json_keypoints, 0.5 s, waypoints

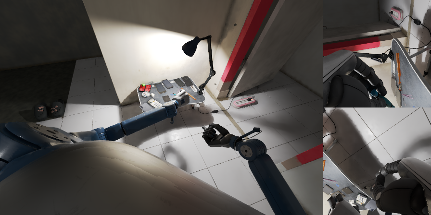R 636 13 460, 47 88 3, 1 3 -100, 0, tips 46 111 135, 41 156 173, 7 57 91, -14 54 83, -31 53 78. L 833 271 373, 67 56 -49, -68 72 -10, 2, tips 21 -57 176, 34 -79 178, 9 -81 178, -14 -61 79, -32 -60 72. Camera 123 37 1115, 57 31 -76, 47 -88 0
{"right": {"points": [580.0, -92.4, 456.0, 636.3, 13.1, 470.0, 636.6, 13.7, 450.0], "thumb": [46.4, 110.8, 134.5], "index": [40.9, 156.1, 172.8], "middle": [7.5, 57.3, 90.5], "ring": [-14.0, 53.6, 83.3], "little": [-31.2, 52.8, 77.5]}, "left": {"points": [753.2, 203.9, 431.8, 825.9, 279.0, 371.9, 840.7, 263.3, 374.1], "thumb": [20.5, -56.7, 175.7], "index": [33.6, -78.9, 177.8], "middle": [9.0, -80.5, 177.6], "ring": [-14.2, -61.3, 79.4], "little": [-31.5, -59.8, 72.3]}}

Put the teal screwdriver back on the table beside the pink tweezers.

{"right": {"points": [580.2, -92.2, 456.0, 635.8, 13.6, 470.2, 636.2, 14.3, 450.2], "thumb": [46.3, 111.7, 134.7], "index": [40.9, 156.5, 172.3], "middle": [7.5, 57.3, 90.4], "ring": [-14.1, 53.7, 83.2], "little": [-30.9, 52.9, 77.4]}, "left": {"points": [734.5, 184.0, 336.0, 821.4, 264.2, 313.3, 833.8, 248.5, 314.3], "thumb": [23.1, -68.6, 171.8], "index": [31.3, -70.0, 174.6], "middle": [8.0, -74.7, 174.6], "ring": [-14.4, -61.5, 79.1], "little": [-31.0, -59.9, 72.4]}}
